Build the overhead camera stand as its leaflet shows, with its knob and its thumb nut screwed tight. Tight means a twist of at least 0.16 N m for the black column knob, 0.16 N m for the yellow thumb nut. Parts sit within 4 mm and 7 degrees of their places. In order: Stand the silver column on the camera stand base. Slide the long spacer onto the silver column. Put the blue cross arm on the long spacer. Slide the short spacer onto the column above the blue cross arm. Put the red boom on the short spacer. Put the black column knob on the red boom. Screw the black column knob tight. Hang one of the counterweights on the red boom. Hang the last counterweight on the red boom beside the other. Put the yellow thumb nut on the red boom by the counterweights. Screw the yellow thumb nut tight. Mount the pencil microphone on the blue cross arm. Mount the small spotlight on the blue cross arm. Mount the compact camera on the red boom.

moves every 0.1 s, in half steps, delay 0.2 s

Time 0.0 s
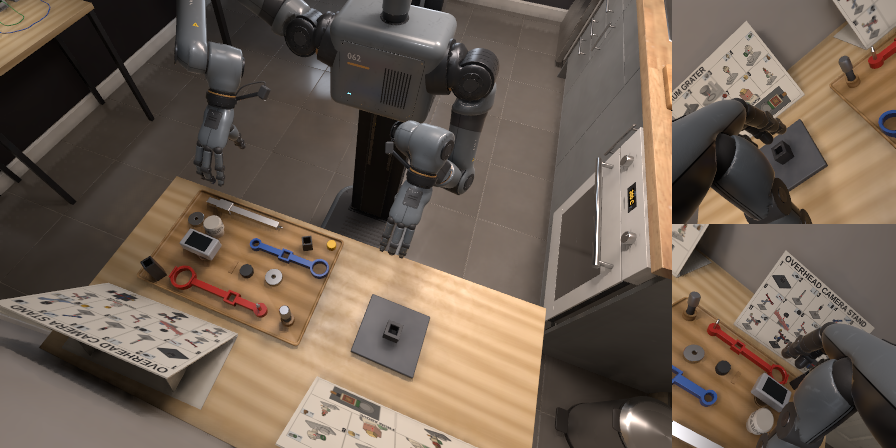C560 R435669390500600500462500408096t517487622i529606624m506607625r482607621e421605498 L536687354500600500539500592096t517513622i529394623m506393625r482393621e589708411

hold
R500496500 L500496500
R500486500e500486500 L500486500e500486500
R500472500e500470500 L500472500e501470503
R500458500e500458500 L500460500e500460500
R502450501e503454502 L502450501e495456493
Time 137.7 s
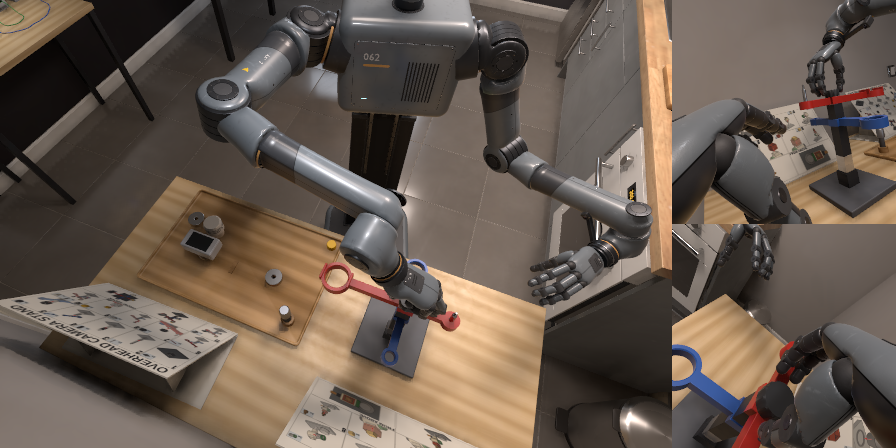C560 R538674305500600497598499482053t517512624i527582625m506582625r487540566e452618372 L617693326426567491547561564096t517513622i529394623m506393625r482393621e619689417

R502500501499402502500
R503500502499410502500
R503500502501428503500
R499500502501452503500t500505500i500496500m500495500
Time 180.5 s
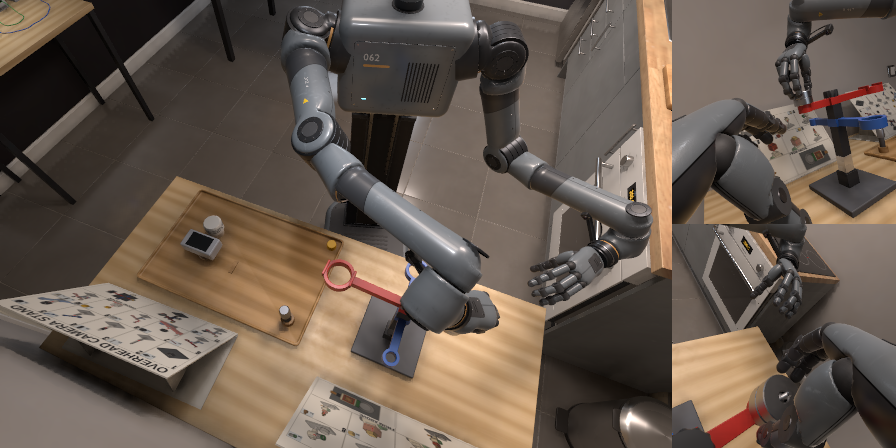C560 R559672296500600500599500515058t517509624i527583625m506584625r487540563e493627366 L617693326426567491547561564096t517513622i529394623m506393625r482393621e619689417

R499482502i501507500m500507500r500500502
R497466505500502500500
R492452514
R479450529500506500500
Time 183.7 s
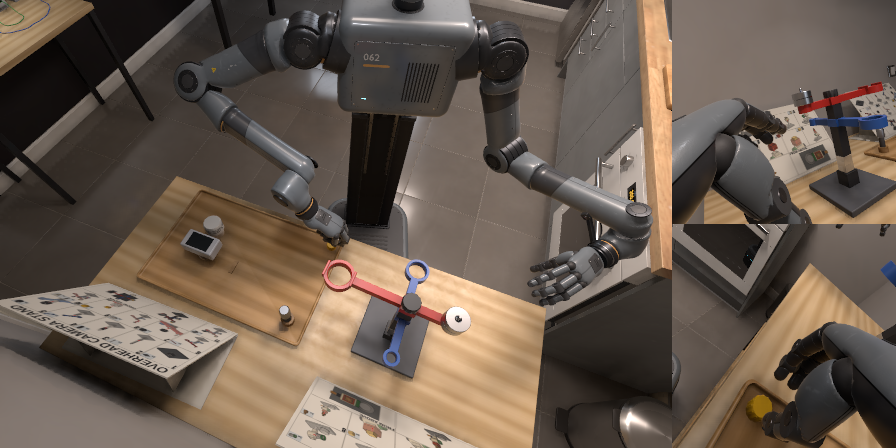C560 R497728371500600500593500463035t517521623i526573625m506573624r487540566e414649437 L617693326426567491547561564096t517513622i529394623m506393625r482393621e619689417

hold
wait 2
R500508500
R500518500
R502530501
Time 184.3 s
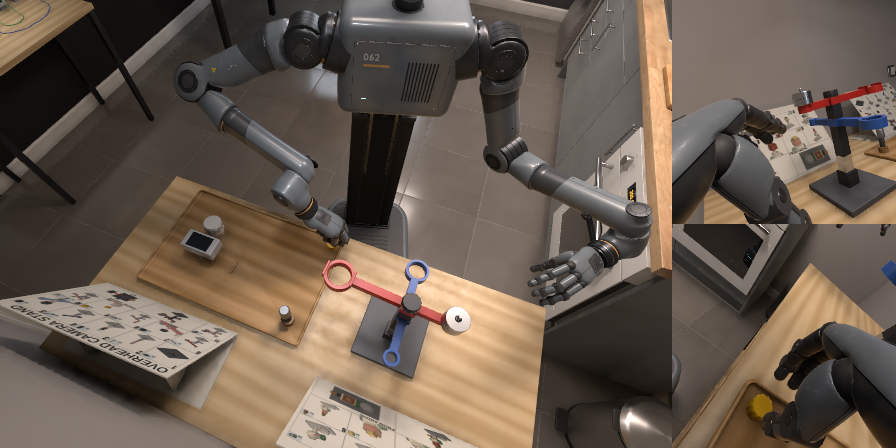C560 R497728371500600500593500463035t517521623i526573625m506573624r487540566e414649436 L617693326426567491547561564096t517513622i529394623m506393625r482393621e619689417

R502540501
R502540501
R502532501
R500520500
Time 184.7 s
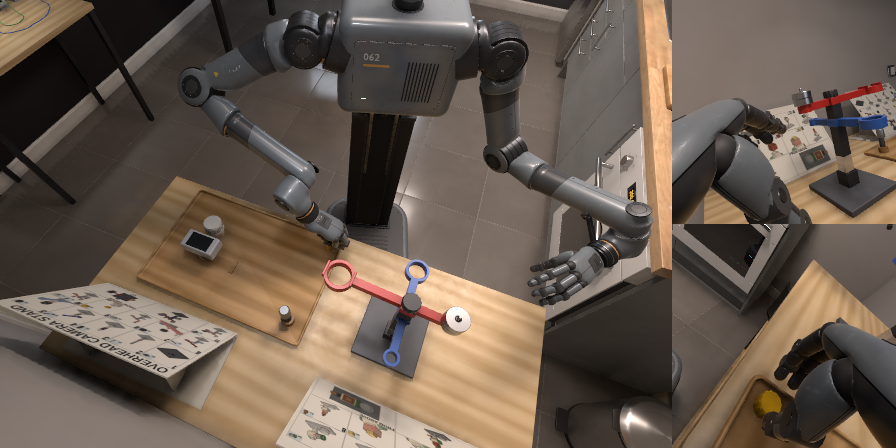C560 R498736371500600501593500463035t517521623i526573625m506573624r487540566e416654436 L617693326426567491547561564096t517513622i529394623m506393625r482393621e619689417

R498512499
hold
hold
hold
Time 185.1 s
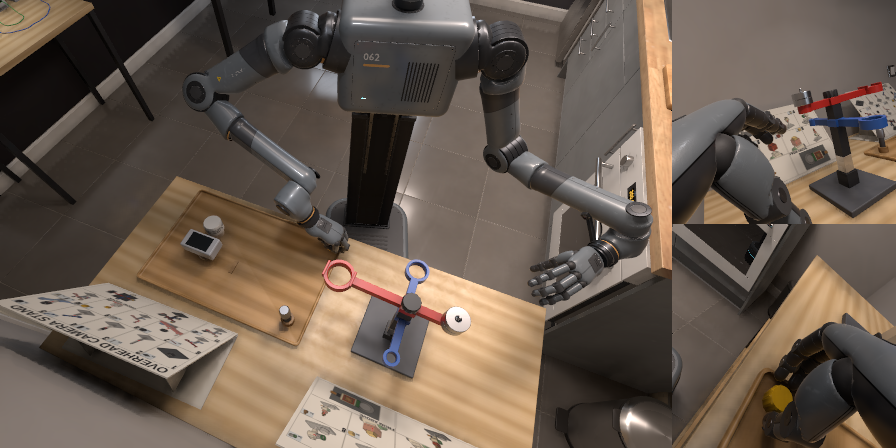C560 R498739371500600500593500463035t517521623i526572624m506573624r487540566e417655436 L617693326426567491547561564096t517513622i529394623m506393625r482393621e619689417

Rt500505500i500496500m500495500
hold
Rm500495500
Rt500504500i500495500m500495500
Rm500495500
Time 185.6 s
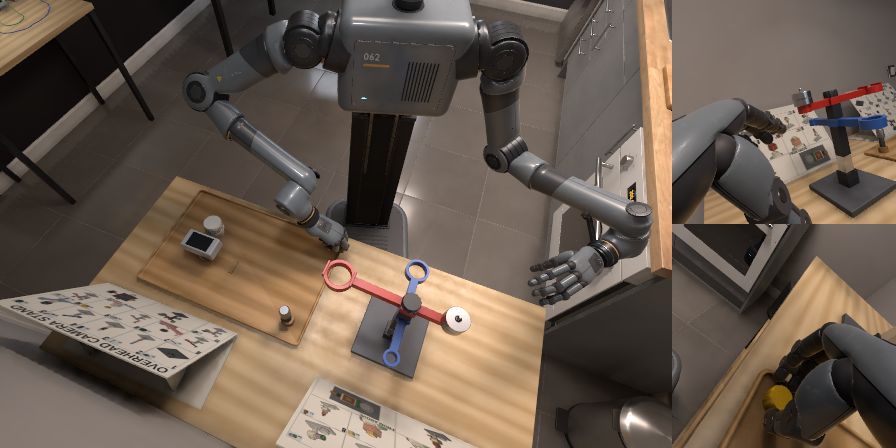C560 R498739371501600500593499463028t517525623i526570625m506568624r487540566e417655436 L617693326426567491547561564096t517513622i529394623m506393625r482393621e619689417

Rt500499500i500495500m500501500
R499500502i500498500m500501500
R499498502t501510498i500496499m500494498r500500499
R500490500t502520495i499493498m500489497r500500497
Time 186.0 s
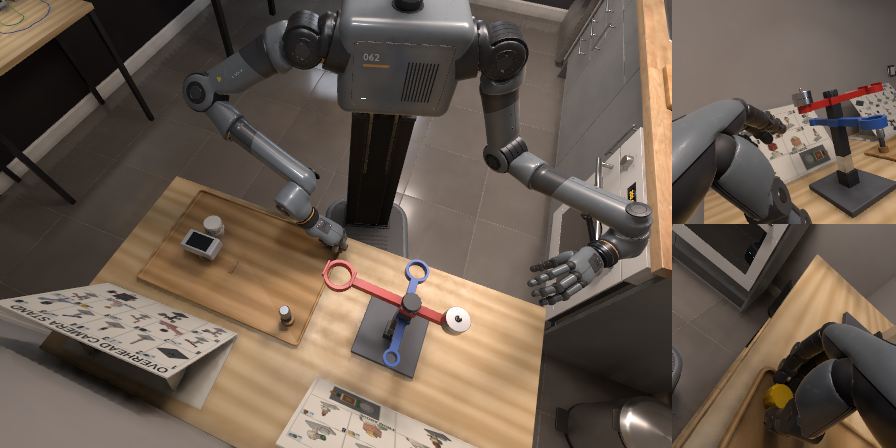C560 R497739371500600500593500463026t517525624i525566625m506568625r487540566e417656436 L617693326426567491547561564096t517513622i529394623m506393625r482393621e619689417

R500480500t501514497i500495499m500493498
R500472500t501515496i500494498m500493497r500500497
R498468499t501518495i499492498m500491497r500500497
R498470499t501519494i499491497m500490496r500500497
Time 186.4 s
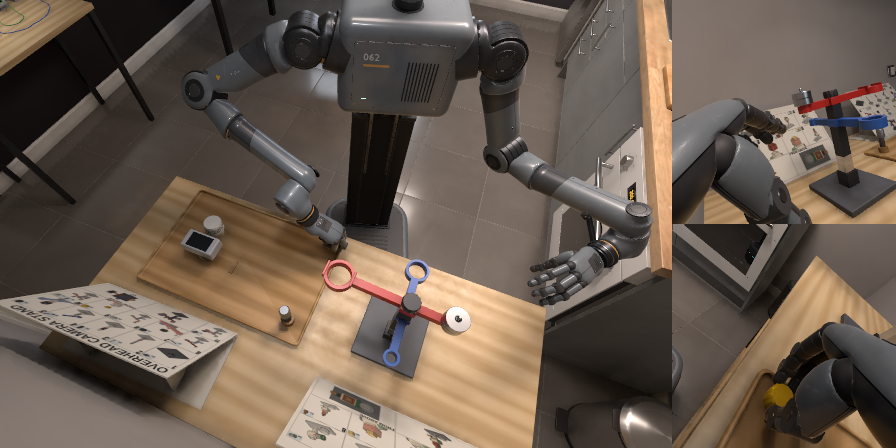C560 R497736371500600500593500463022t517527623i525565625m506566625r487540563e416653437 L617693326426567491547561564096t517513622i529394623m506393625r482393621e619689417

R500478500t502519494r500500497
R500488500r500500497
hold
Rr500501498
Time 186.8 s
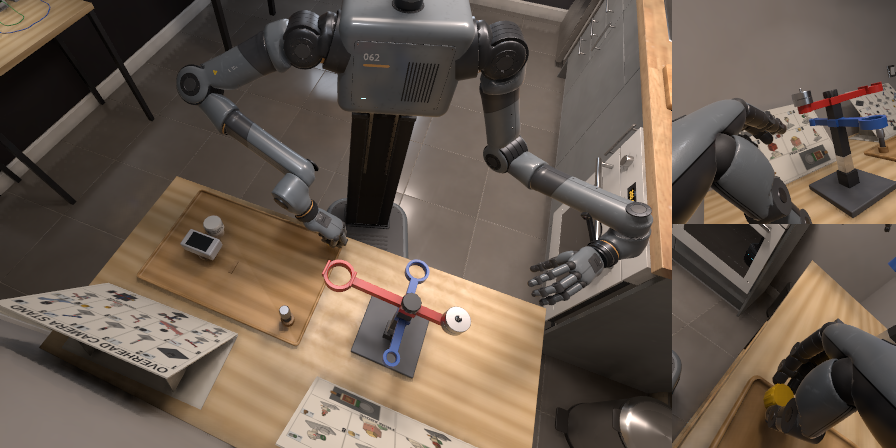C560 R497731371500600500593500463021t517528623i525565624m506566625r487540559e415650437 L617693326426567491547561564096t517513622i529394623m506393625r482393621e619689417

hold
hold
R506488494r500501499
R512476486500498500500
R523456472500492500500
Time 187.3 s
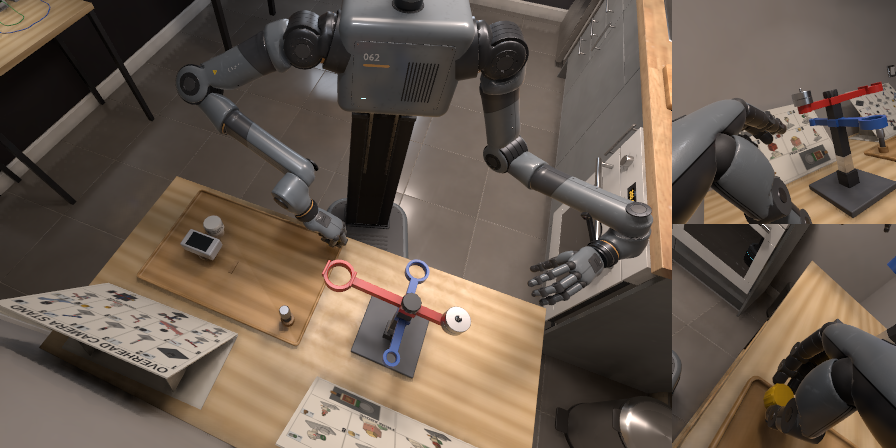C560 R497730371500600500593500463021t517528623i525565624m506566625r487542557e415650436 L617693326426567491547561564096t517513622i529394623m506393625r482393621e619689417

R533440459500490500500
R542428448500488500500t503519494m500489496r500501500
R545424443500488500500t502518495m500490496
R547422442500488500500
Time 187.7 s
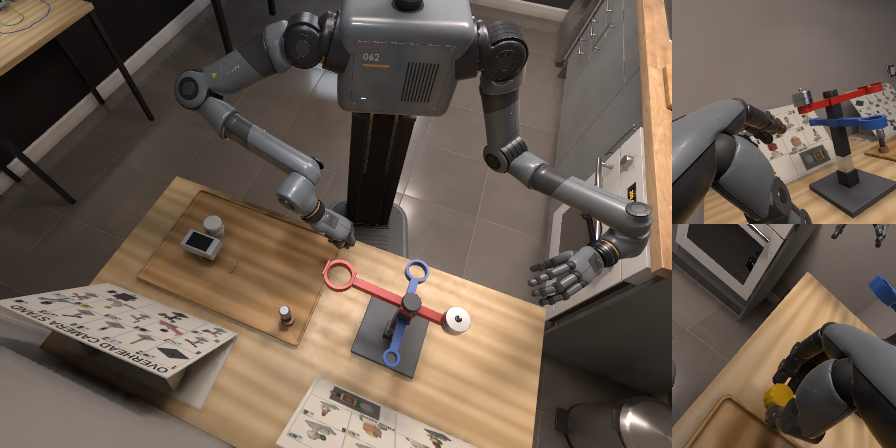C560 R504718363500600500595500470021t517528623i525565624m506566625r486542557e416650426 L617693326426567491547561564096t517513622i529394623m506393625r482393621e619689417

R550422441500486500500
R550424441500486500500
R549426438500488500500
R550428437500488500500
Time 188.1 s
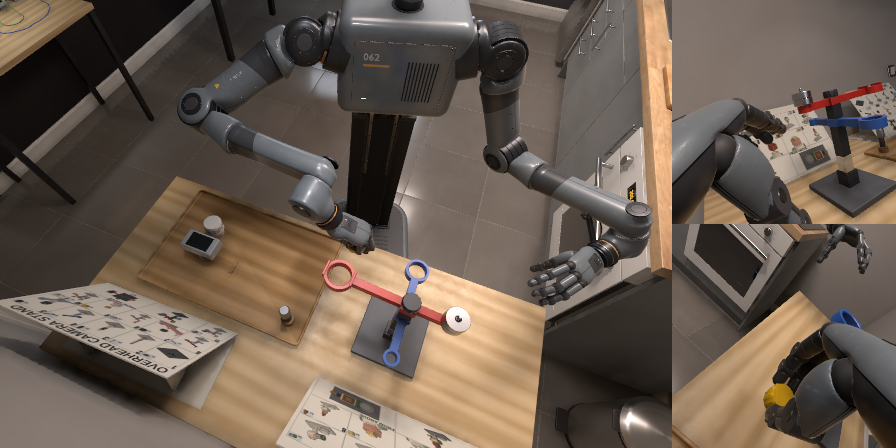C560 R516699348500600500598500481021t517528623i525565624m506566625r486543557e423651409 L617693326426567491547561564096t517513622i529394623m506393625r482393621e619689417

R552426438501488498500t502520494m500489496
R552426438501488498500t503523492i499490497m500488495
R550430437500486500500t503525491i499488496m500487494
R554430434500486500500t503526490m500486494
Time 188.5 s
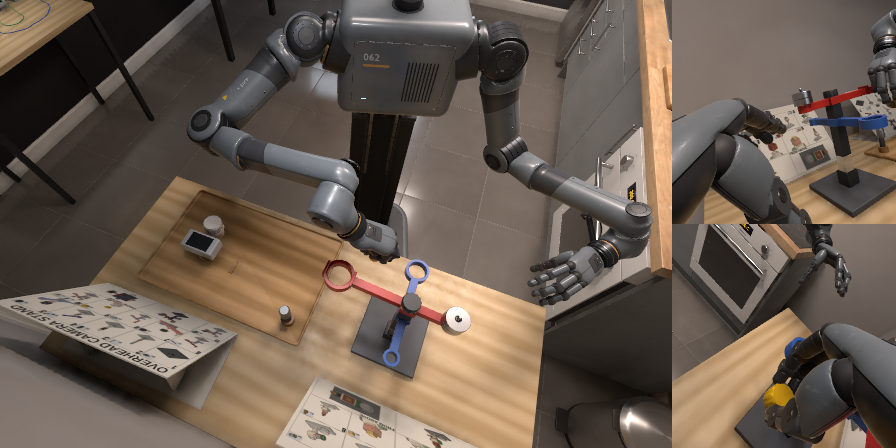C560 R526685336500600501599500489021t517528623i525565624m506566625r486543557e434648392 L617693326426567491547561564096t517513622i529394623m506393625r482393621e619689417

R557432434498488499500
R558434432498488499500t503526491
R558434432500488500500
R557440429500488500500
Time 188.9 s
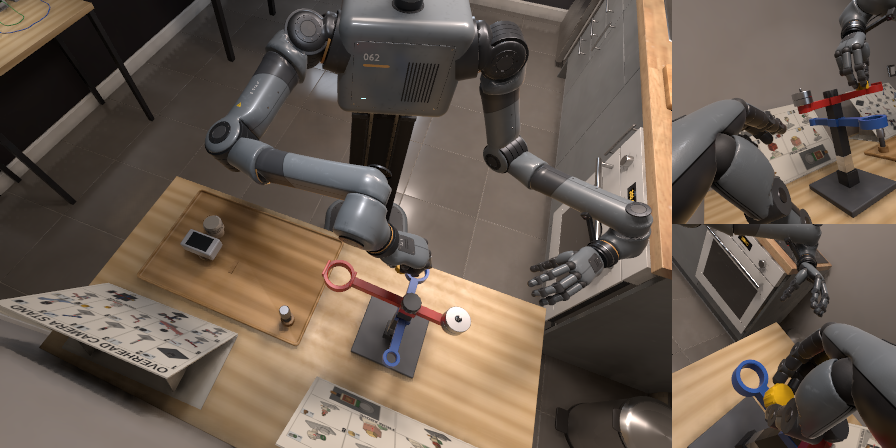C560 R540668319500600501600500500020t517528623i525565624m506566624r486543557e450641377 L617693326426567491547561564096t517513622i529394623m506393625r482393621e619689417

R557452425497488501500
R556466426497488501500
R555476433498490499500
R547490442498492499500
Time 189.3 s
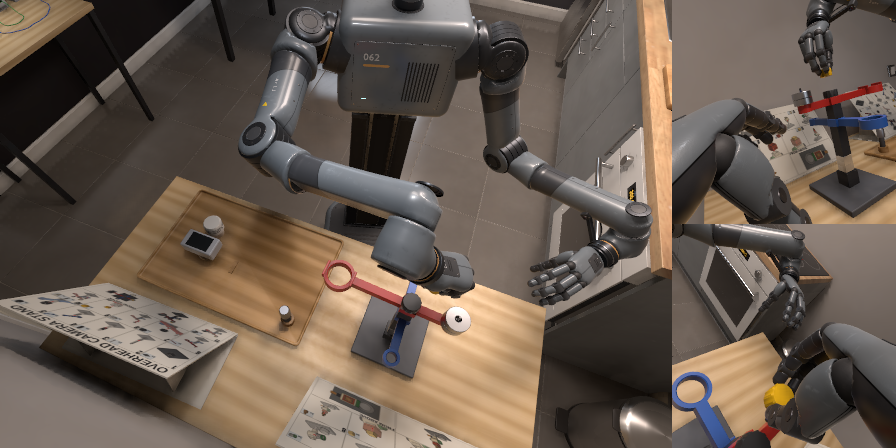C560 R553659304499600501599500510020t517528623i525565624m506566624r486543557e473629367 L617693326426567491547561564096t517513622i529394623m506393625r482393621e619689417

R536504454497494501500
R520516470497496501500
R506522485
R497520494t503525491
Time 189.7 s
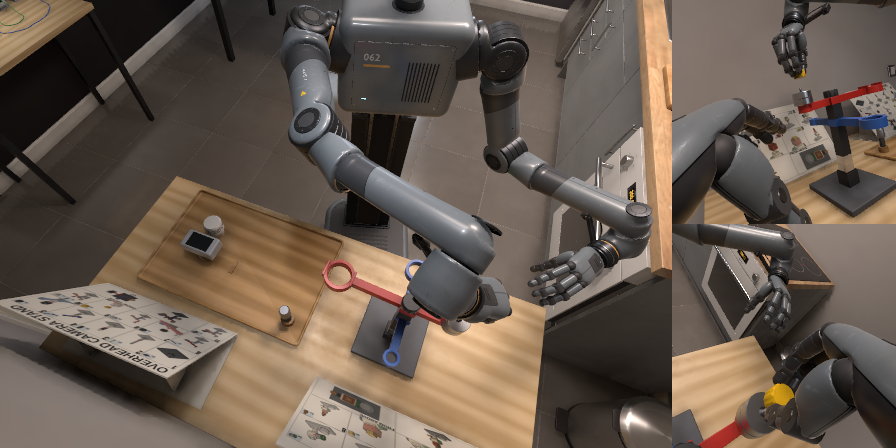C560 R560659296499600501599500515020t517528623i525565624m506566624r486543557e496620366 L617694326426567491547561564096t517513622i529394623m506393625r482393621e619689417

R498512496t502518495i499492498m500490496r500500499
R499506497
hold
hold
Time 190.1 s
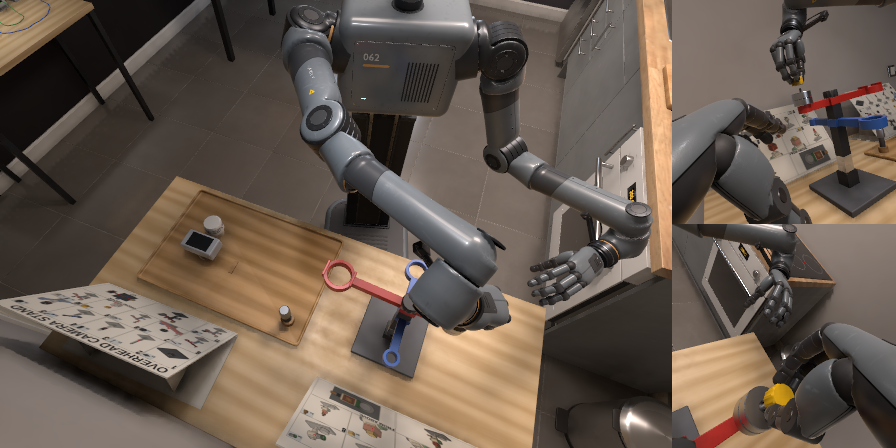C560 R560663295499600501599500514021t517528623i525565624m506566624r486543556e498620367 L617693326426567491547561564096t517513622i529394623m506393625r482393621e619689417

hold
R497500501
hold
R497500501 B500500501
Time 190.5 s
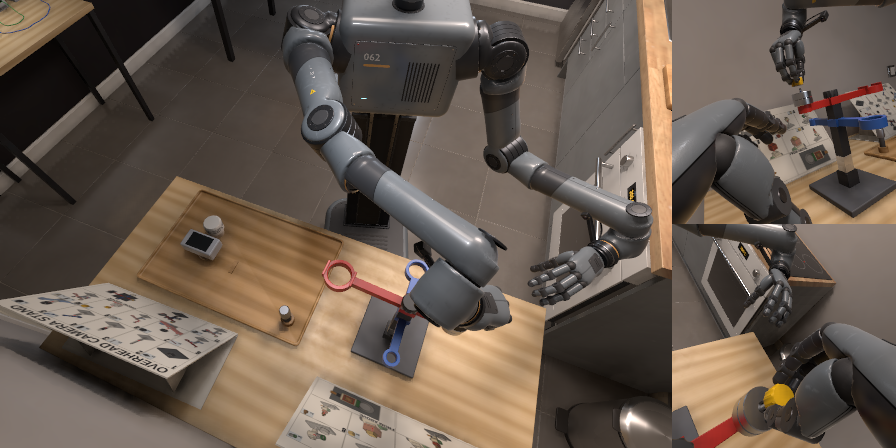C560 R560663295499600500599501514021t517528623i525565624m506566624r486543556e498621367 L617693326426567491547561564096t517513622i529394623m506393625r482393621e619689417

R497500501 L503500502 B500500503
R496500500 L507500504 B500500505
R491498499500502500500 L508500507500498500500 B500500509
R487498499 L509500508500496500500 B500500512
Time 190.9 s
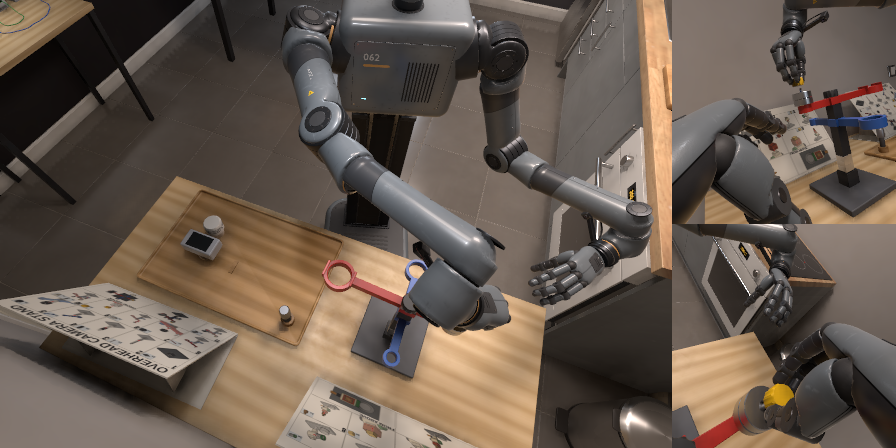C560 R561663295499600500599500515021t517528623i525565624m506566624r486543556e497621366 L619694327426567491546561565096t517513622i529394623m506393625r482393621e620689418

R482500499500504500500 L511500509 B500500515
R478500499500504500500 L511500509500498500500 B500500517
R470500496502506501500 L511500509 B500500519
R464500495502506501500 L508498507500498500500 B500500520
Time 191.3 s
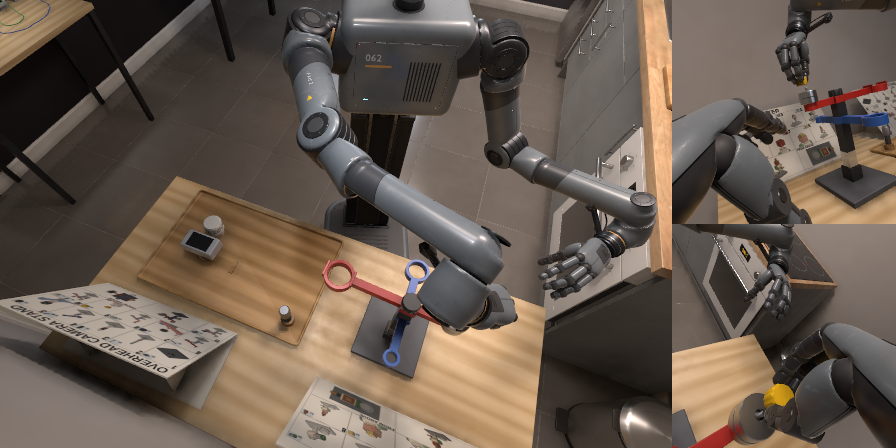C560 R564663296499600500599500517021t517528623i525565624m506566624r486543556e495623364 L626694332427567486543561567096t517513622i529394623m506393625r482393621e622689423

R462500494500506500500e455508497 L507498504 B500500521
R457500494500508500500e448508498 L505500503500498500500 B500500522
R452500495500508500500 L502500504 B500500523
R452500495501508498500 L501500503 B500500522
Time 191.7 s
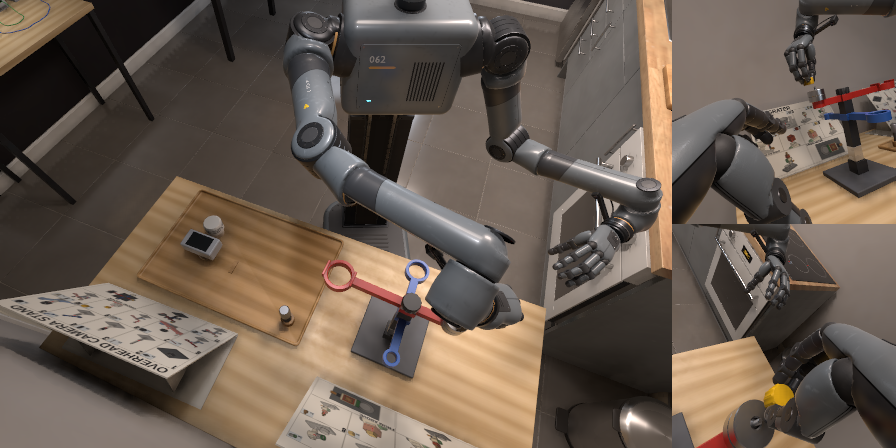C560 R566663296499600501598501518021t517528623i525565624m506566624r486543556e492625360 L637694340428567480536560571096t517513622i529394623m506393625r482393621e624690429

R453498494500508500500 B500500522
R451500493500510500500 B500500521
R453500494500508500500 L498500499 B500500520
R453500494502508501500 L495500497 B500500517
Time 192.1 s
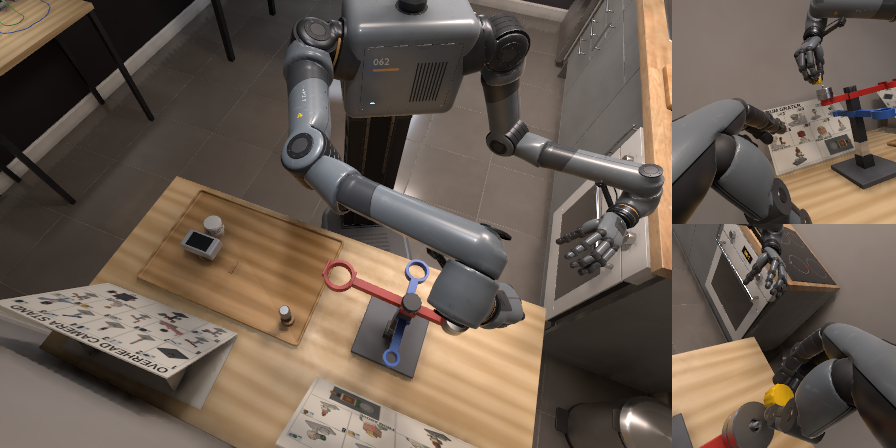C560 R566663296499600500598501518021t517528623i525565624m506566624r486543556e488628356 L643694346430567476532561573096t517513622i529394623m506393625r482393621e626690435

R457498494502508501500 L492498493500502500500 B500500515
R461500496500506500500 L492498493 B500500513
R465500496500506500500 L492500493500502500500 B500500510
R471500497 L491500492500502500500 B500500507
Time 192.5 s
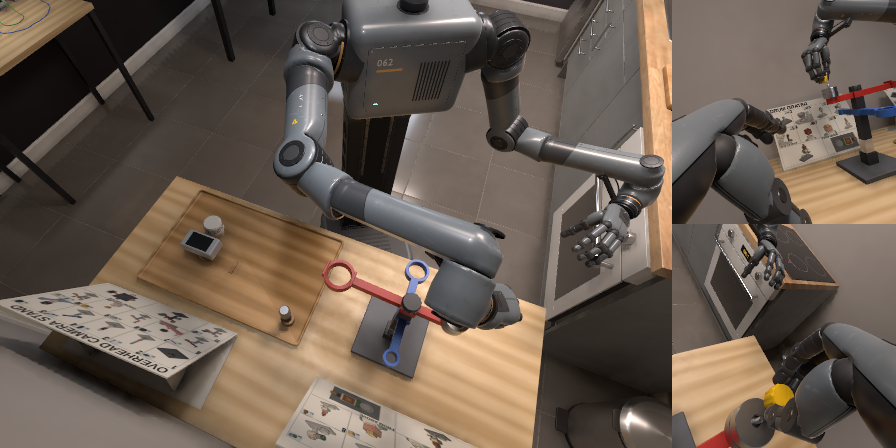C560 R564663296499600501599501517021t517528623i525565624m506566624r486543556e484630354 L647693350431567473529561574096t517513622i529394623m506393625r482393621e626690438

R477498496500504500500 L490500490500502500500 B500500504
R481500496 L492500491500502500500
R485500498500502500500 L492500491500502500500
R489500498500502500500 L492500493500502500500
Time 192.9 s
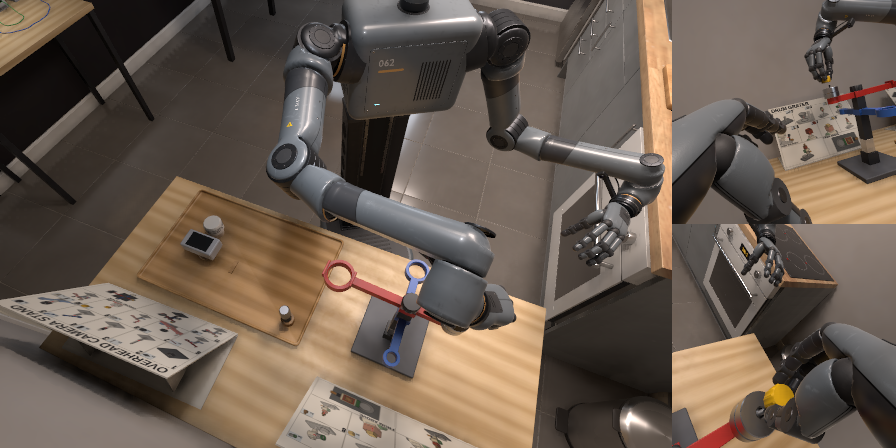C560 R561662295499600501599501515021t517528623i525565624m506566624r486543556e481631354 L647693349431567473529561574096t517513622i529394623m506393625r482393621e626690438

L495500497500502500500
R499500502
hold
hold
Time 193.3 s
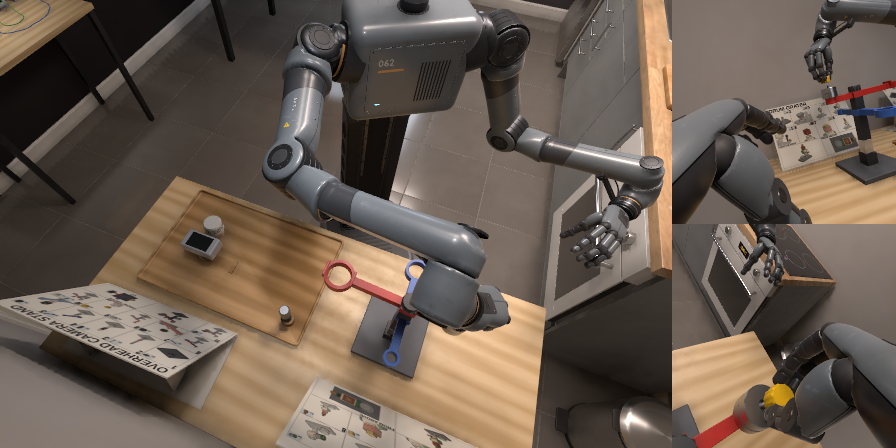C560 R560663295499600501599501514021t517528623i525565624m506566624r486543556e480631354 L646694348430567474530560574096t517513622i529394623m506393625r482393621e626690438

hold
R499502502502500501500
R498506503503500502500
R498510503
R499510502502500501500
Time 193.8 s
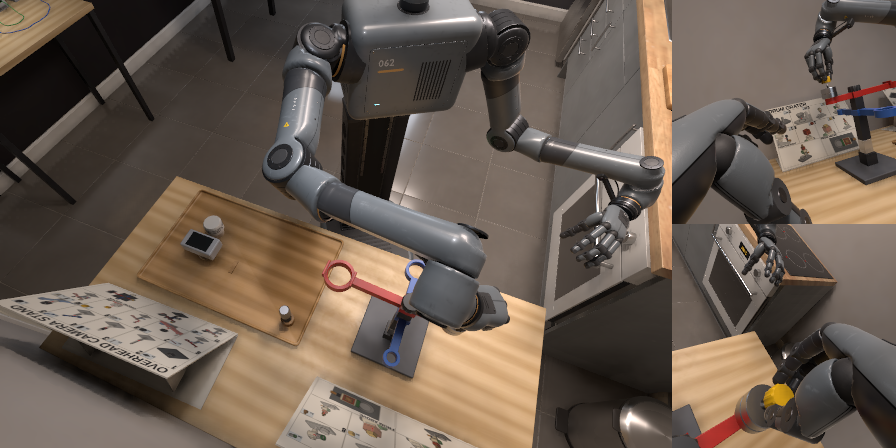C560 R559663296498600502599502514021t517528623i525565624m506566624r486543556e480631354 L646694348430567474530561574096t517513622i529394623m506393625r482393621e626690438

R497510501
R499510502
R500512500
R500510500t502521493i499491497m500489496
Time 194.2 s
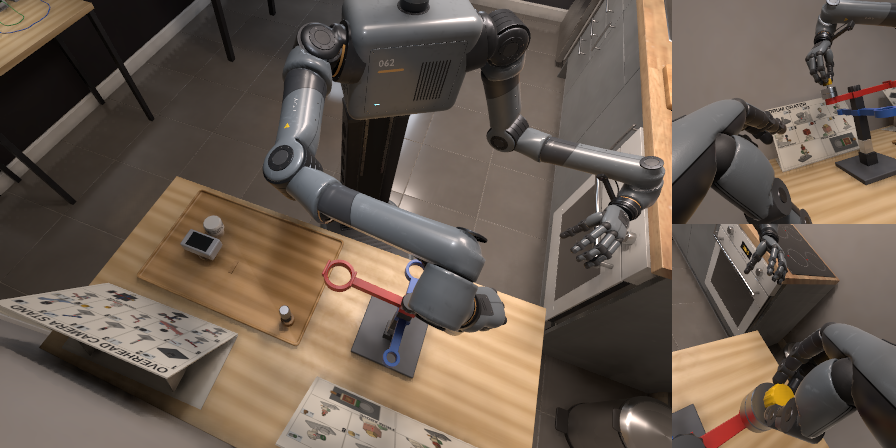C560 R559666296498600503599502514021t517528623i525565624m506566624r486543556e480632354 L646694348430567474530561574096t517513622i529394623m506393625r482393621e626690438

R497504501t501518494i500492497m500490496
R497502501i500492498
Rt502519494m500489496
Rt502522492i499490497m500488495
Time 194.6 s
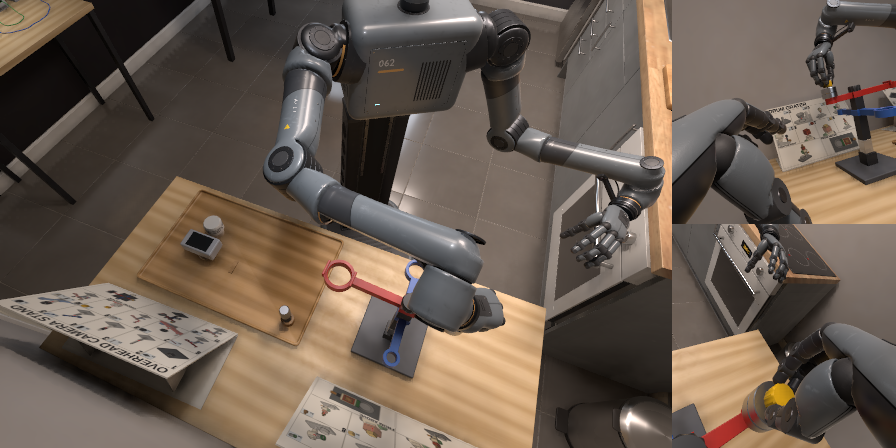C560 R559667296498600503599502514021t517528623i525565624m506566624r486543556e480633354 L646694348430567474530561574096t517513622i529394623m506393625r482393621e626690438

Rt502525491i499488496m500486494
R500502500500504500500t503526491
R500502500500522500500i499488496
R499502502499544502500
R499502502497570501500
R499502502497592501500
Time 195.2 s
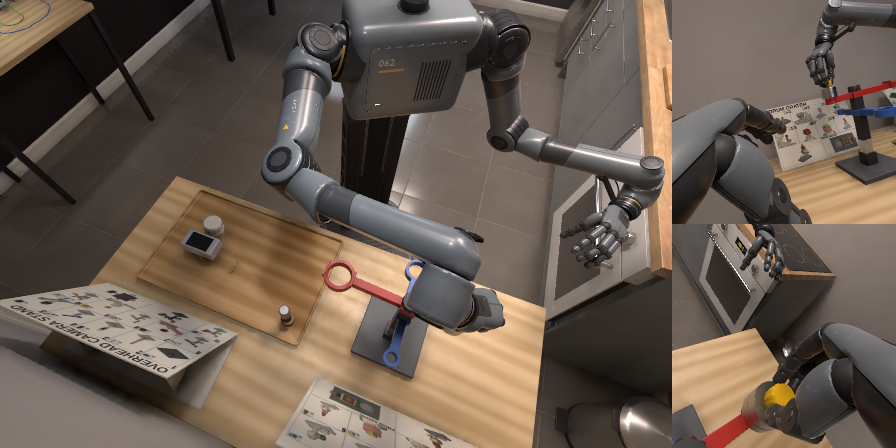C560 R559667296498600503600502503020t517528623i525565624m506566624r486543556e476634355 L646694348430567474530561574096t517513622i529394623m506393625r482393621e626690438

R501502503497600501500
R502504504497602501500
R503504502497602501500
R504504500496602502500
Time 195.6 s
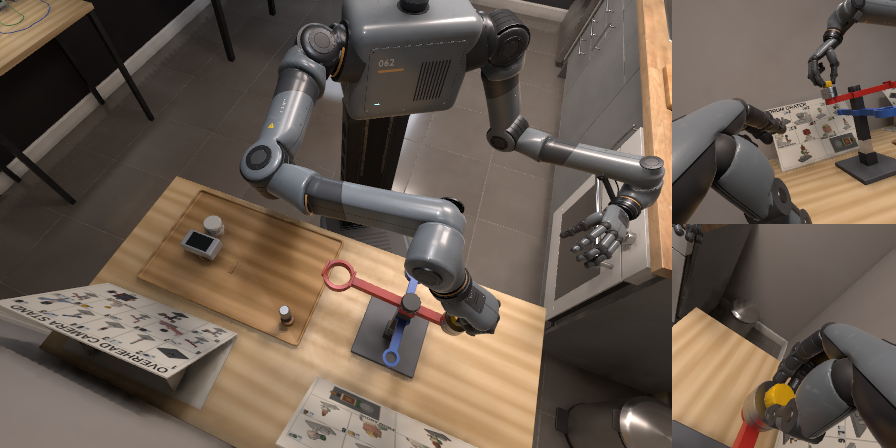C560 R559667296498600502574503433020t517528623i525565624m506566624r486543556e467637358 L646693348430567474530561574096t517513622i529394623m506393625r482393621e626690438

R504504500496602502500
R503504499496604502500
R502504497496604502500e581498487
R501502498496600502500
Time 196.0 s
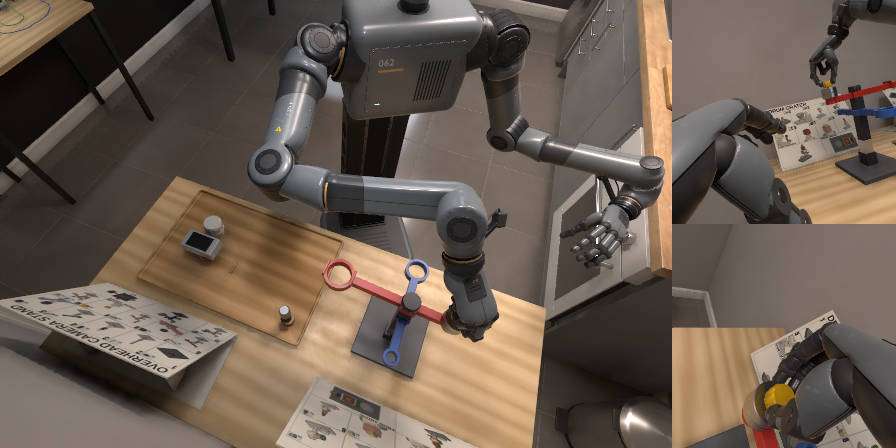C560 R560667296499600501516501401020t517528623i525565624m506566624r486543556e477638356 L646694348430567474530561574096t517513622i529394623m506393625r482393621e626690438

R501502498496582502500
R501502498498558503500
R500502500499532502500
hold
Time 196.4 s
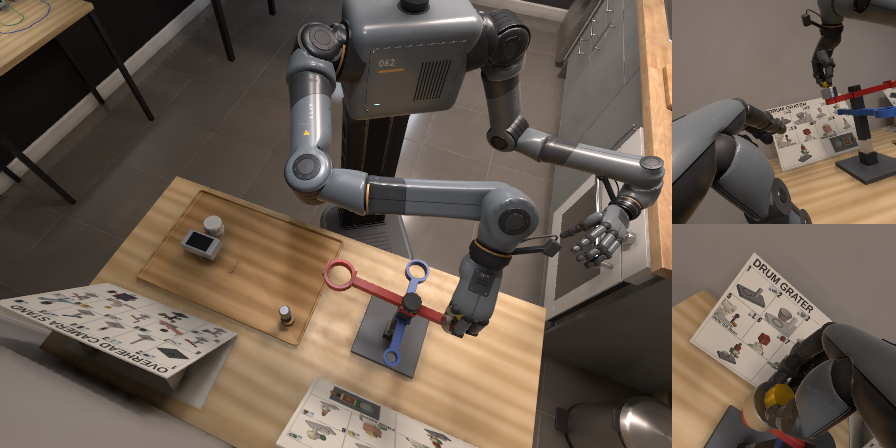C560 R561667296498600500452499412020t517528623i525565624m506566624r486543556e493638355 L646694348430567474530561574096t517513622i529394623m506393625r482393621e626690438

hold
R500498500t503520494i499491498m500489497
R500496500502498501500t501507498i500497499m500496499
R499498502503480499500t500499500i500501500m500501500
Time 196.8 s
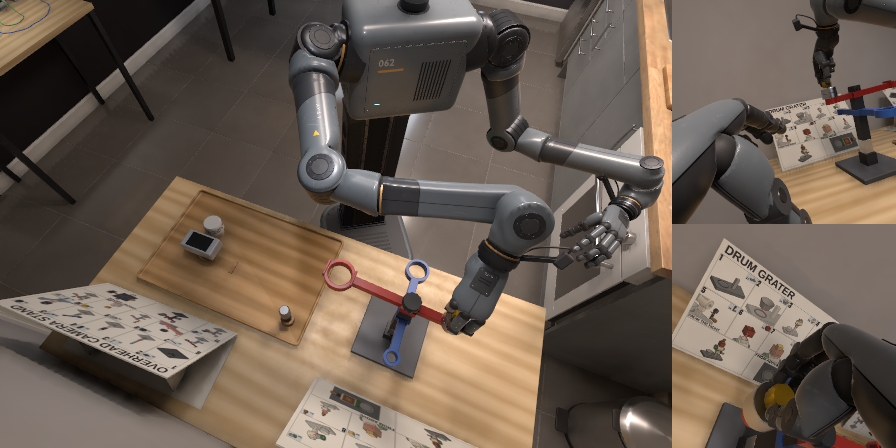C560 R560667296497600500445498417020t517528623i525565624m506566624r486543556e495638355 L646694348430567474530561574096t517513622i529394623m506393625r482393621e626690438

R497498501501456498500t500499500i500501500e448496498
R497498501501430498500t500499500i500502500m500502500
R496500500504412498500t500498500i500502500m500502500
R496500500504402498500t499494500i501506500m500505500r500499502
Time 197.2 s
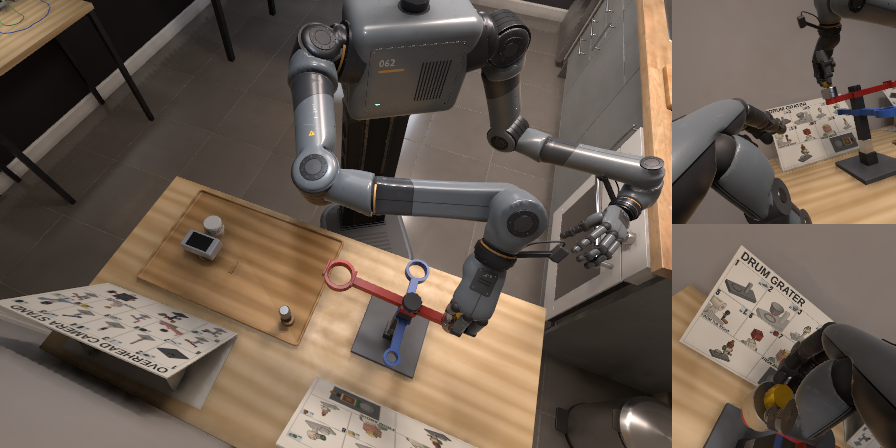C560 R560666296497600500465499406025t517526623i525567624m506568625r486543556e486637355 L646694348430567474530561574096t517513622i529394623m506393625r482393621e626690438

R497500501504400498500t499490500i501509500m500508500r500499505e422500515
R497500501505400496500t500493500i501507500r500499505
R498500499503400495500r500499505
R498500496503400495500r500499505
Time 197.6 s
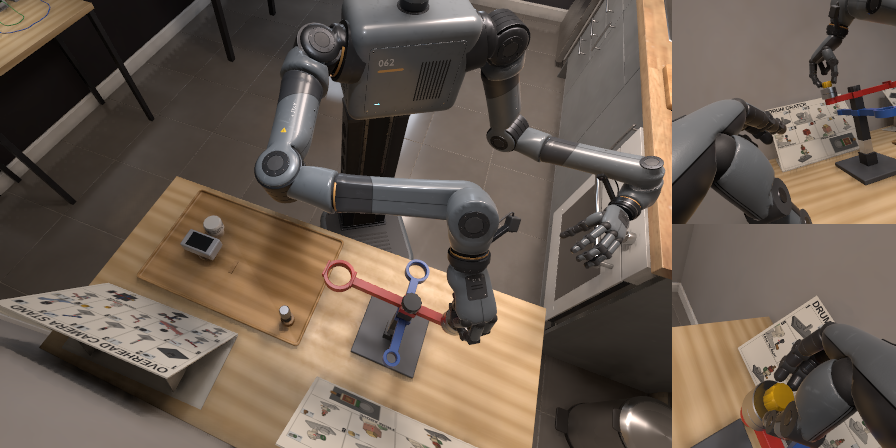C560 R560667296498600502545503411041t516518623i526575624m506576625r487542560e470637357 L646693348430567474530561574096t517513622i529394623m506393625r482393621e626690438

R499498495504400498500r500499505
R500496496504400498500
R502498497505400496500
R504500498505400496500
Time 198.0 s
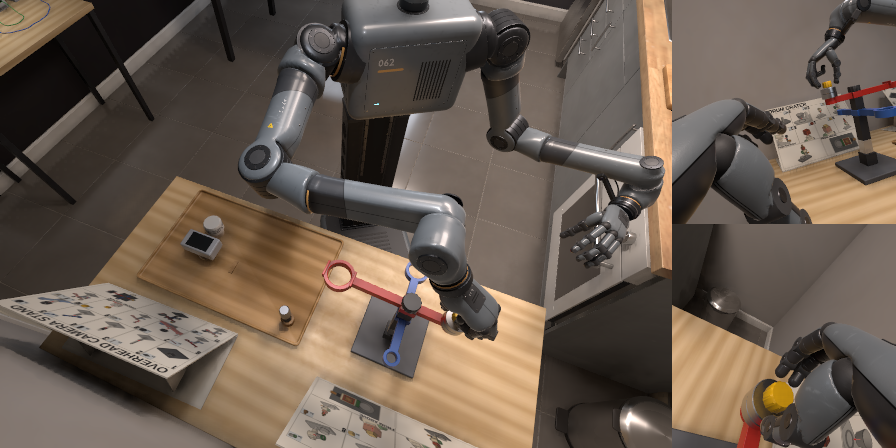C560 R559667295497600502594503466043t517517623i526576624m506577625r487541566e470635357 L646693348430567474530561574096t517513622i529394623m506393625r482393621e626690438

R504498498504402498500
R504498500504422498500
R503498502501444498500t500503500i500498500m500497500
R501500503500470500500t500508500i499493500m500491500
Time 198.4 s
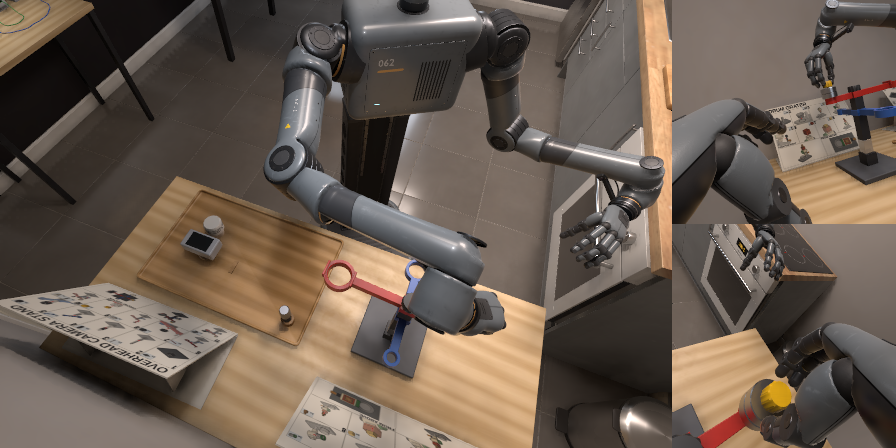C560 R560667295498600504594500533043t517517623i526576624m506577625r487541566e489629353 L646694348430567474530560574096t517513622i529394623m506393625r482393621e626690438

Rt500512500i499489500m500488500
Rt500511500i499489500m500489500
R498500499500500500500t500498500i500496500m500494500
Rt501503499m500498499
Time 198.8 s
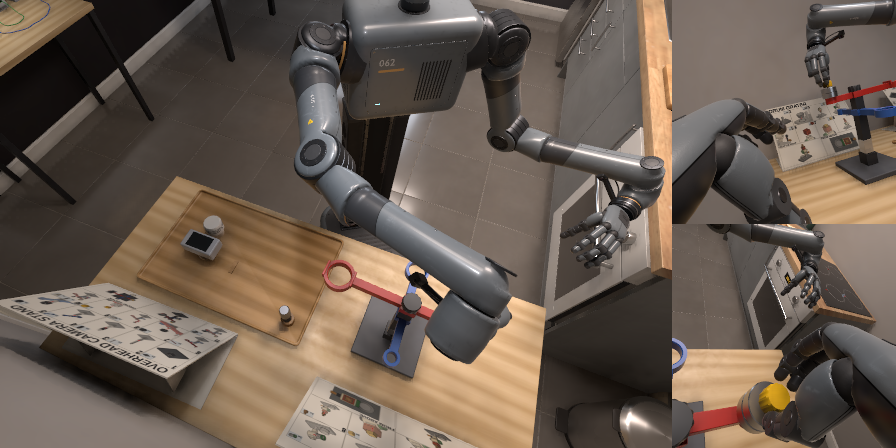C560 R560667295498600503589500546026t517525624i525568624m506567625r487541566e495627353 L646694348430567474530561574096t517513622i529394623m506393625r482393621e626690438

Rt502515496i499493498m500495497r500500498
Rt503526492i499489497m500490495r500500497
R498500499500504500500t503527491i499487496m500489495
R498500499499522502500t502521494i499488497m500491497r500500497
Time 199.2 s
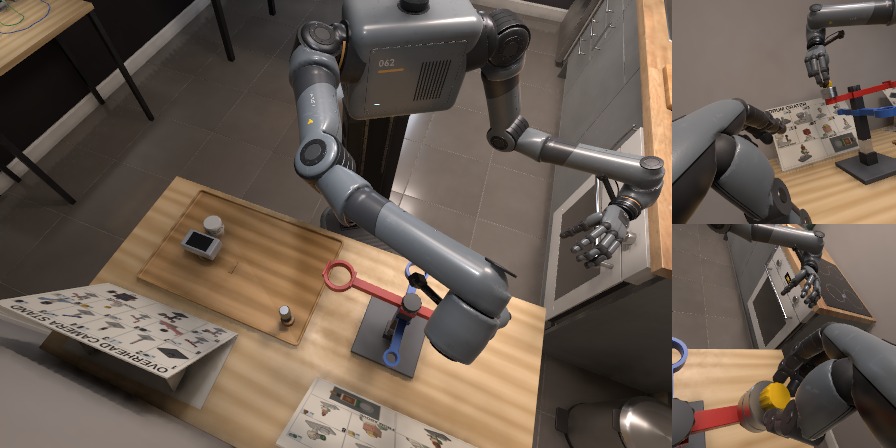C560 R560667295498600504589500546022t517526623i525567625m506562624r487541565e495627353 L646694348430567474530561574096t517513622i529394623m506393625r482393621e626690438

R498500499499546502500t502518495i499489497m500493497r500500497
R497498501497576501500e398530508
R496500500496598502500t503520494i499489497m500493497r500500497
R496500502497604501500t503523493i499487496m500491497
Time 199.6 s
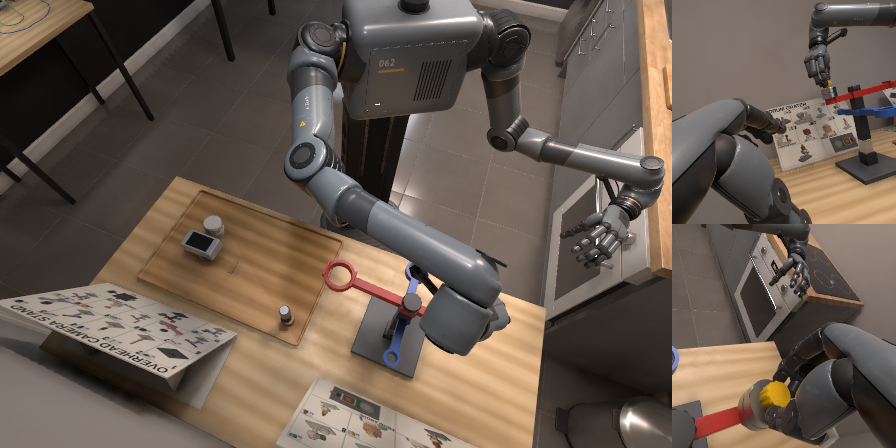C560 R560667294498600503599502513020t516527623i525566625m506561623r487541561e482632354 L646694348430567474530561574096t517513622i529394623m506393625r482393621e626690438

R500500504497604501500t504527490i499485495m500489495r500501497
R500500504497604501500
R501502503496604502500t505526491m500489495r500501498
R501502503496606502500r500501499
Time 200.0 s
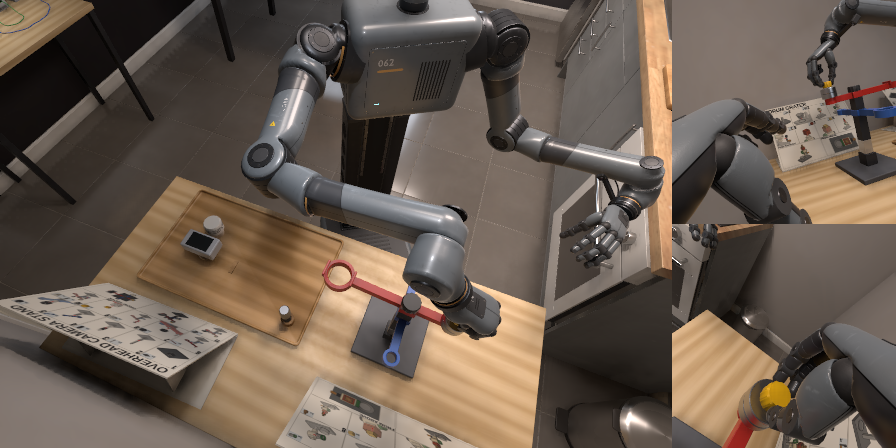C560 R559667295498600503585503448020t515528623i525566624m506562624r487541558e467634357 L646693348430567474530561574096t517513622i529394623m506393625r482393621e627690438

R501502503496608502500
R502502501496610502500
R502500501498610503500e584496482
R502500501498592503500
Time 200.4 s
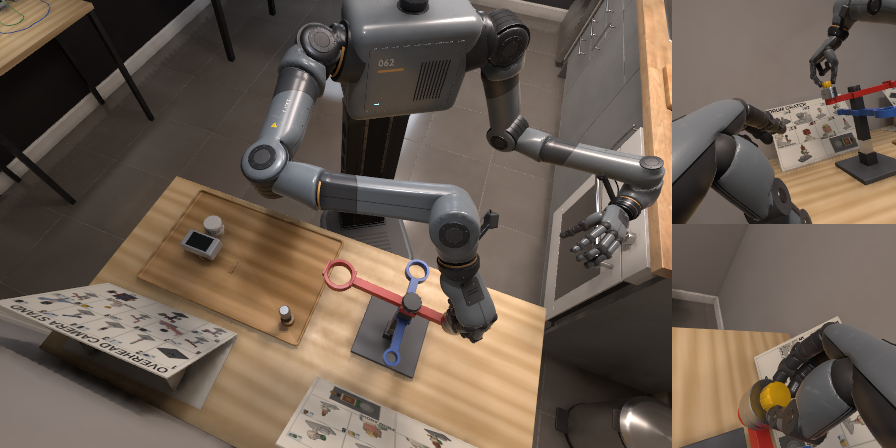C560 R559667295499600501522501403020t515528623i525566624m506562624r486542557e474636356 L646693348430567474530561574096t517513622i529394623m506393625r482393621e626690438

R502500501498568503500
R502498501498540503500
R502498501501516503500t506527491
hold
